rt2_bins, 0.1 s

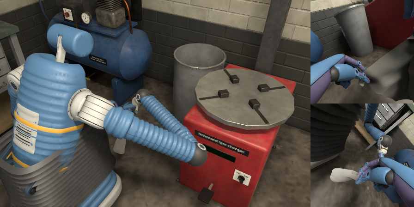R 492 -100 414, 0 0 -100, -15 99 0, 0, tips 16 45 143, 24 60 141, 9 57 142, -9 36 58. L 548 73 323, -4 -44 -90, -97 24 -8, 0, tips 13 -38 144, 24 -47 143, 4 -48 142, -10 -36 57. Camera -512 -952 1584, 66 43 -62, 54 -84 -1

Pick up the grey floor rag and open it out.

0 128 127 125 128 128 130 255 128 128 128 128 128 128 128 128 128 128 128 128 128 130 132 134 127 127 255 128 128 128 128 128 128 128 128 128 128 128 128
